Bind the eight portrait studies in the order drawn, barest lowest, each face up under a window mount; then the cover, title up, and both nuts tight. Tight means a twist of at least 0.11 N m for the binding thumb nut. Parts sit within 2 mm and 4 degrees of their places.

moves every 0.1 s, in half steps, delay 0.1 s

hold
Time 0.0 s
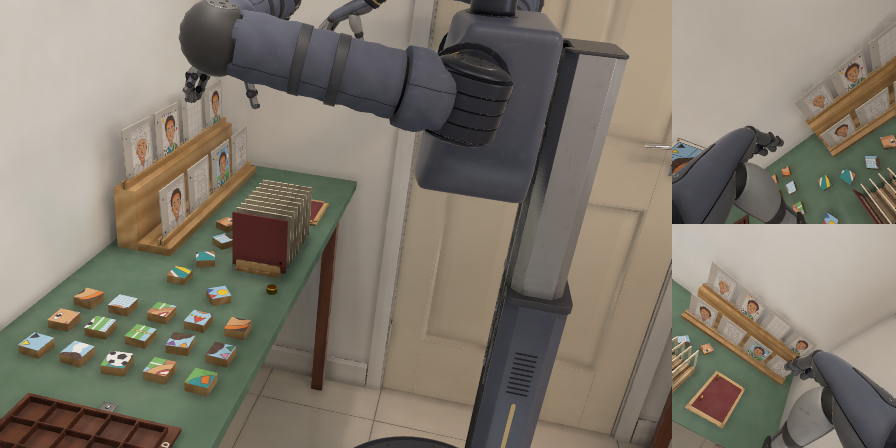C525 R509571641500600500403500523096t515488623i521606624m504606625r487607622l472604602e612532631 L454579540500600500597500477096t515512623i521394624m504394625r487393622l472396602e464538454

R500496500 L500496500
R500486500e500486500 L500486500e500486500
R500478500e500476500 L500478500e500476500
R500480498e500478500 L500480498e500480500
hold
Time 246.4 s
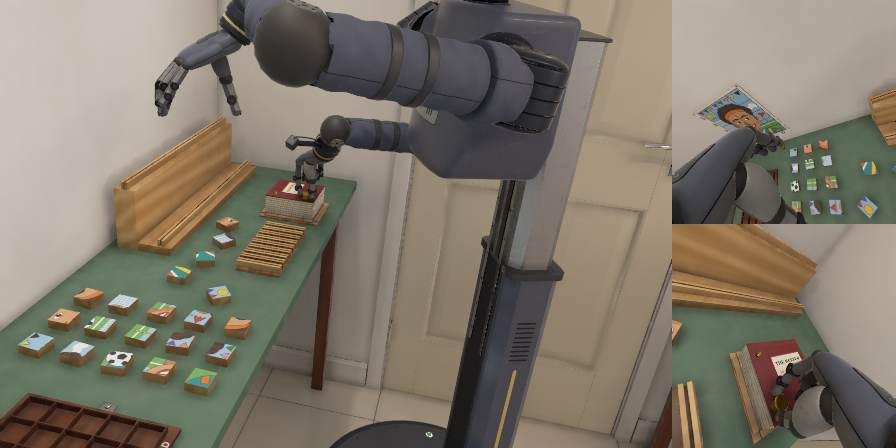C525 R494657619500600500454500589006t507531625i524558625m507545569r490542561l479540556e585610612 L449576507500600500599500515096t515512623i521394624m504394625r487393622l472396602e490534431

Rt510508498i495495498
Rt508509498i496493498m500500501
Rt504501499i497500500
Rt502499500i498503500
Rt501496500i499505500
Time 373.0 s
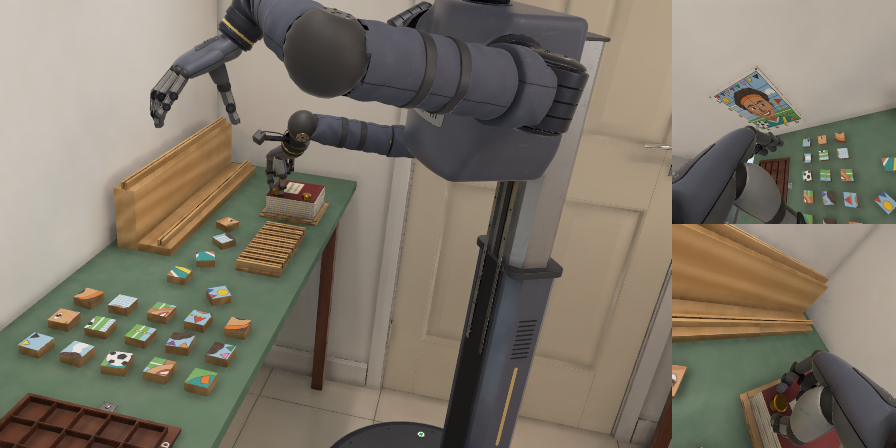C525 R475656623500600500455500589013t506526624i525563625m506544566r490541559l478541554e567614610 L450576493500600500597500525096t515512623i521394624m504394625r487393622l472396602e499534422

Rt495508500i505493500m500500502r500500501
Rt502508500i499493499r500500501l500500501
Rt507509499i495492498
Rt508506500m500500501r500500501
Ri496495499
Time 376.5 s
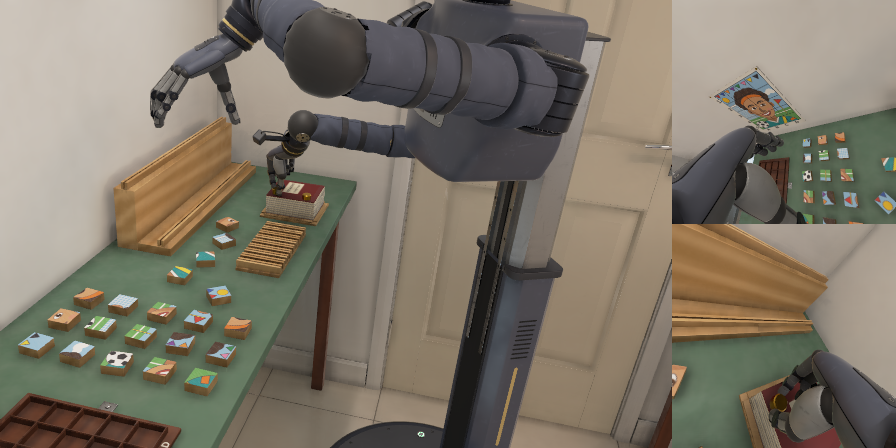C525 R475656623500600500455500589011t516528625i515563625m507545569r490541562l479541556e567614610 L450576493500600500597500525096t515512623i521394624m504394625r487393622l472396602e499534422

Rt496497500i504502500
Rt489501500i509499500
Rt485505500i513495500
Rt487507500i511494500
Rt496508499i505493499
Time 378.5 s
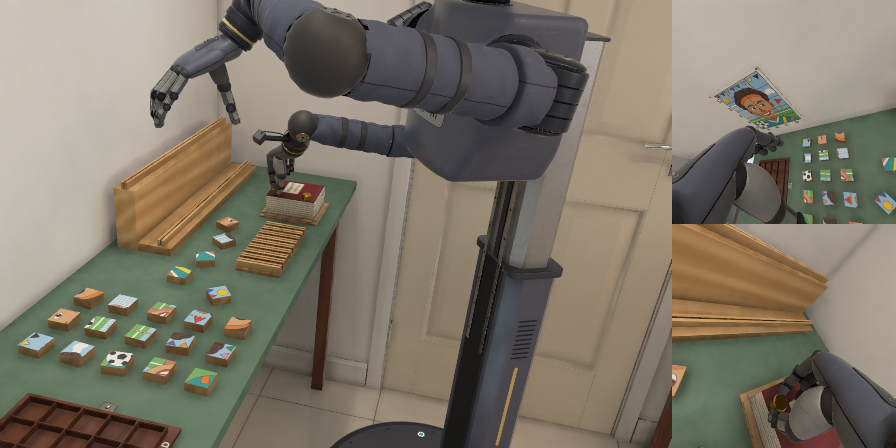C525 R475656623500600500455500589012t517527625i515564625m507545569r490541562l479541556e567614610 L450576493500600500597500525096t515512623i521394624m504394625r487393622l472396602e499534422

Rt491499500i507501500
Rt486504500i512496500
Rt486507500i512493500
Rt492508499i507493499
Rt500508500i500493499
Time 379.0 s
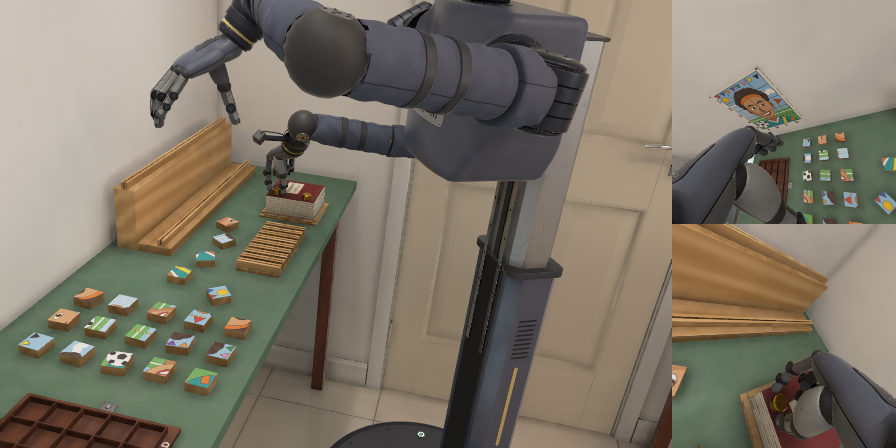C525 R475656623500600500455500589006t501531625i530559625m506545569r490541562l479541556e567614610 L450576493500600500597500525096t515512623i521394624m504394625r487393622l472396602e499534422

Rt506509499i496492498
Rt507508499i495492498
Rt507505500i496495499
Rt508504499i496495498
Ri496496498
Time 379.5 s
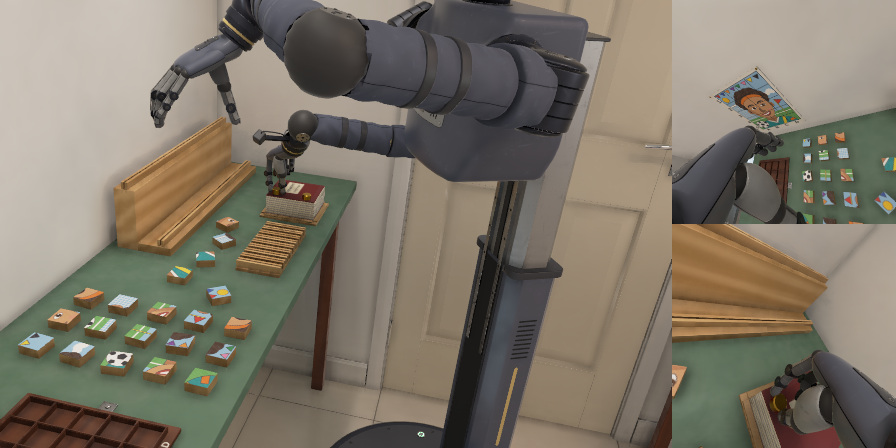C525 R475656623500600500455500589002t503534625i526556625m506545569r490541562l479541556e567614610 L450576493500600500597500525096t515512623i521394624m504394625r487393622l472396602e499534422

Rt509504499i495496498
Rt510505499i494496498
Rt511506498i494495497
Rt511507498i495494497
Rt510508498i497493498
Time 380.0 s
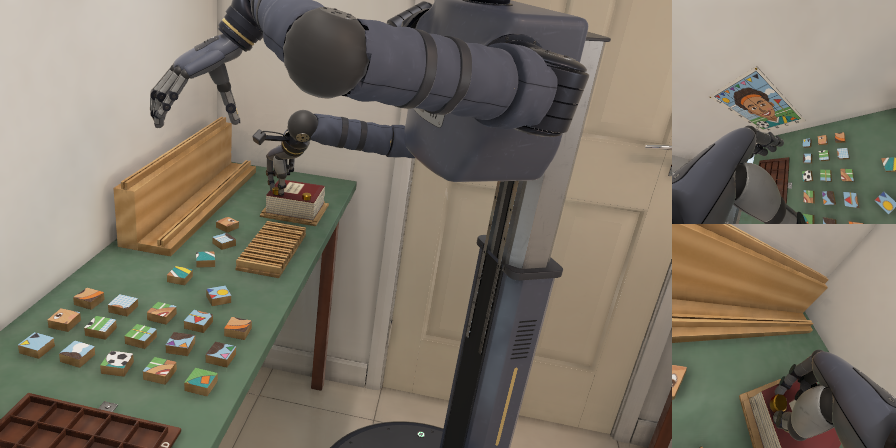C525 R475656623500600500455500589008t511529625i518561625m506545569r490541562l479541556e567614610 L450576493500600500597500525096t515512623i521394624m504394625r487393622l472396602e499534422

hold
Rt504499500i499501500
Rt502496500i498504500
Rt500496499i499504499
Rt495498499i505502499
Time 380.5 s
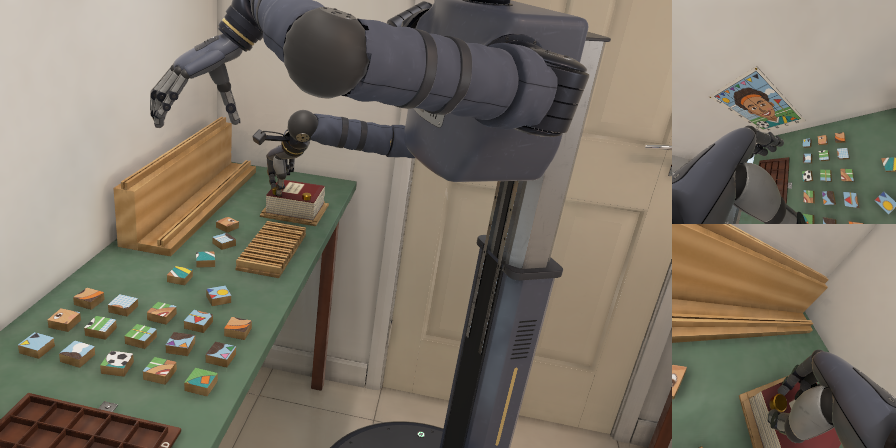C525 R475656623500600500455500589013t516526625i515564625m507545569r490541562l479541556e567614610 L450576493500600500597500525096t515512623i521394624m504394625r487393622l472396602e499534422

Rt488502500i511499500
Rt486506500i514495500
Rt490508500i510493500
Rt497508500i503492499
Rt503508500i496492499
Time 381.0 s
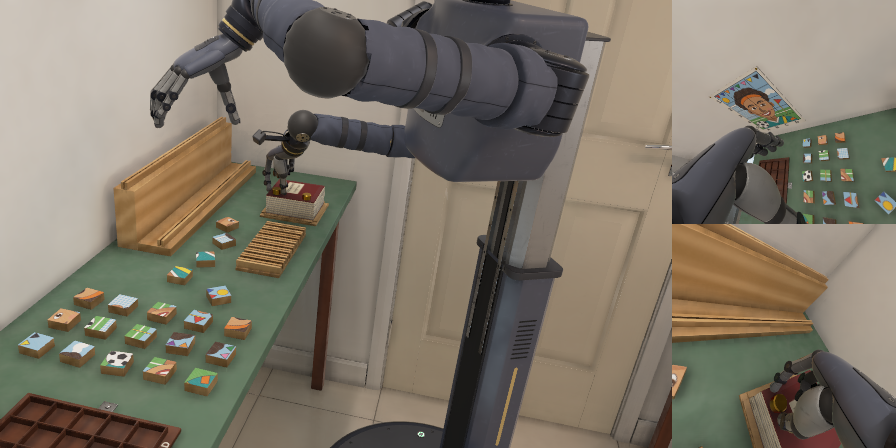C525 R475656623500600500455500589004t501532624i530558625m506545569r490541562l479541556e567614610 L450576493500600500597500525096t515512623i521394624m504394625r487393622l472396602e499534422

Rt506508499i494491498
Rt508506500i496494499
Ri496495498
Rt508505499i496496498
Rt508505499i495496498
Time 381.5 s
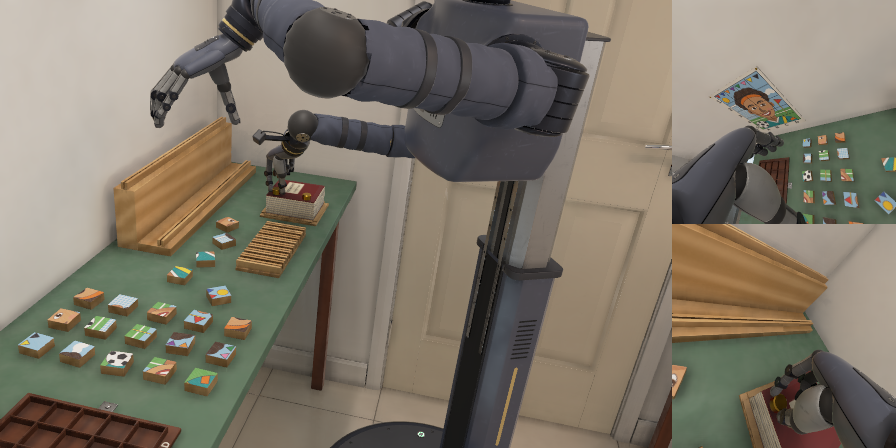C525 R475656623500600500455500589003t504533625i526556625m506545569r490541562l479541556e567614610 L450576493500600500597500525096t515512623i521394624m504394625r487393622l472396602e499534422

Rt510505498i495496497
Rt510505498i494496497
Rt510506498i494495498
Rt509508498
Rt508509498i498493498
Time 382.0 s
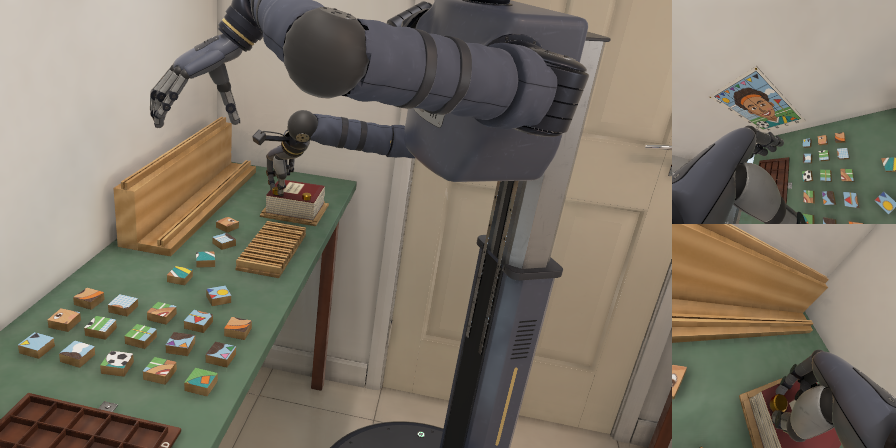C525 R475656623500600500455500589009t512529625i517561625m506545569r490541562l479541556e567614610 L450576493500600500597500525096t515512623i521394624m504394625r487393622l472396602e499534422

Rt504500500i498500500
Rt503497500i498503500
Rt502496500i499504500
Rt498497499i503503499
Rt491500499i509500499
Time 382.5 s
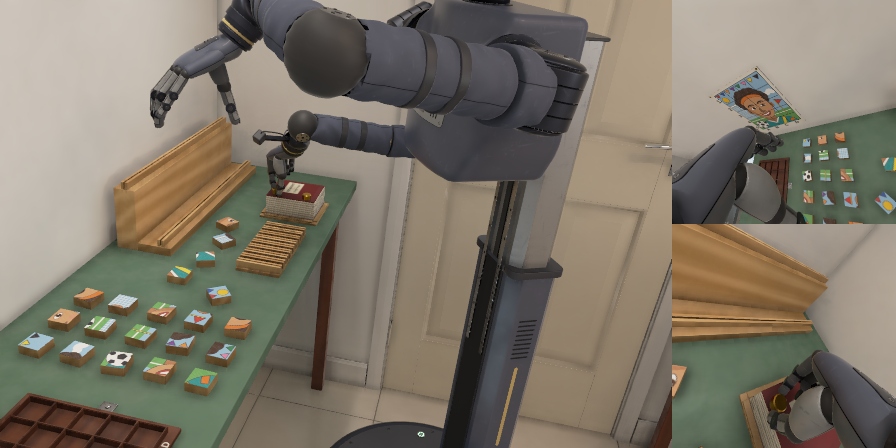C525 R475656623500600500455500589014t516525625i516565625m507545569r490541562l479541556e567614610 L450576493500600500597500525096t515512623i521394624m504394625r487393622l472396602e499534422

Rt486505500i513496500
Rt486507500i512493500
Rt494508500i506493500
Rt501508500i499492499
Rt507509499i495492498
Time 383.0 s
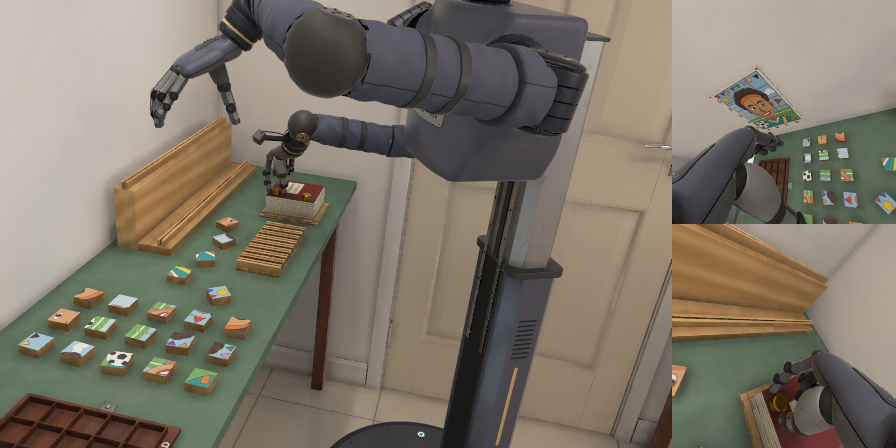C525 R475656623500600500455500589002t501533624i530556625m506545569r490541562l479541556e567614610 L450576493500600500597500525096t515512623i521394624m504394625r487393622l472396602e499534422

Rt508506500i495494499
hold
Rt507505499i496495498
Rt508505499i495496498
Rt509504498i494496497
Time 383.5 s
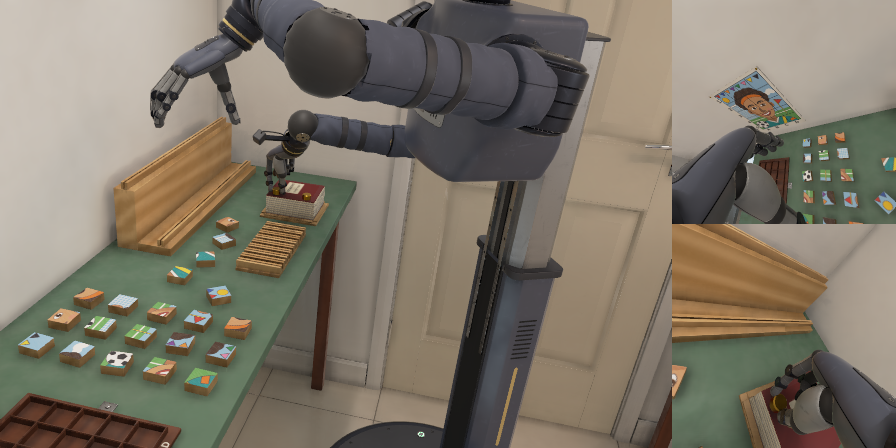C525 R475656623500600500455500589003t504533625i525557625m506545569r490541562l479541556e567614610 L450576493500600500597500525096t515512623i521394624m504394625r487393622l472396602e499534422

Rt510505498i494496497
Rt511506498i495495497
Rt510507499i495494498
Rt510508498
Rt506501500i498500500
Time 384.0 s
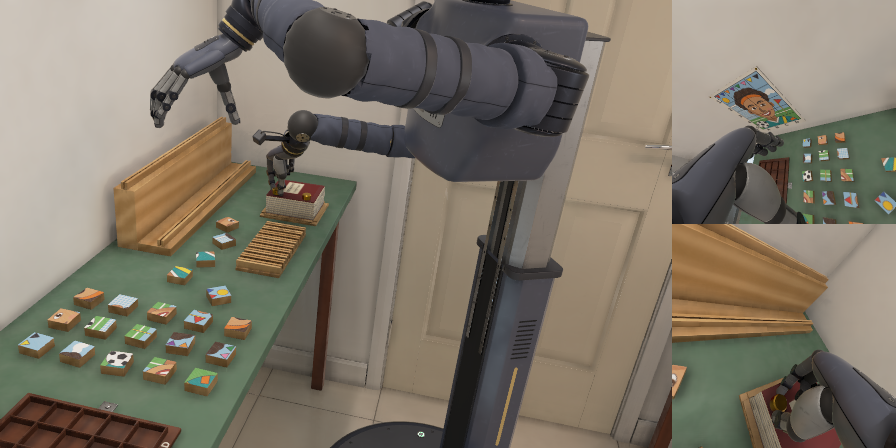C525 R475656623500600500455500589009t513529625i516561625m506545569r490541562l479541556e567614610 L450576493500600500597500525096t515512623i521394624m504394625r487393622l472396602e499534422

Rt504498500i499502500
Rt502496500i499504500
Rt499497500i501503500
Rt493499500i506501500
Rt487503500i512497500
